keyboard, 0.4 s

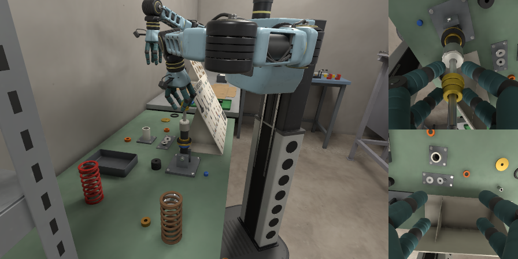R -184 122 1066, 0 100 0, 9 0 100, 57, tips 19 -36 131, 19 37 131, -19 37 131, -19 -37 131. L -38 236 756, 14 97 22, -86 0 51, 17, tips 19 16 131, 19 -16 131, -19 -18 132, -19 17 131. Base. Camera 511, 1 40 92, 100 -3 0

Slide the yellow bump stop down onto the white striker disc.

L> f35 middle 0 1 -1
